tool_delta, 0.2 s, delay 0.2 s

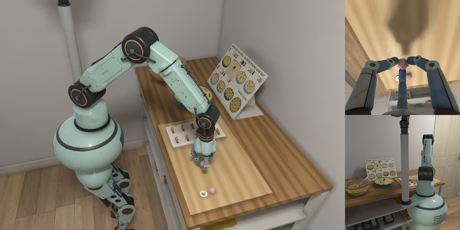R 129 842 704, 0 100 -1, 90 -1 -44, 22, tips 0 -18 146, 17 10 146, -17 10 146. Base. Camera 921, 0 63 77, 100 0 0

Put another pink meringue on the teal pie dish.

R589447476501501501485t500503499i496497498m504498498 B500500500
